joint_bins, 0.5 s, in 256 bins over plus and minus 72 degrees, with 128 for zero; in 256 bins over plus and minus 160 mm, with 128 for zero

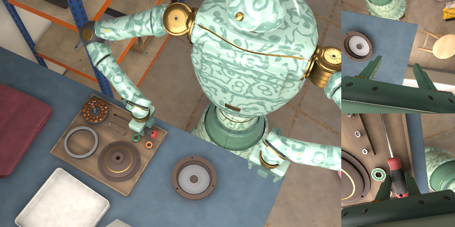R joints 61 70 -94 127 80 -82 4, 302 -298 36, 0 0 -100, -99 12 0, 32. L joints 102 47 -95 127 126 -106 105, 371 174 245, 0 0 -100, 13 99 0, 76. Torso joints 363. Base. Camera 855 114 1545, -39 -20 -90, -40 92 -4

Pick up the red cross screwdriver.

137 130 140 139 149 141 118 1 122 110 146 123 142 110 56 162 126 128 128 128
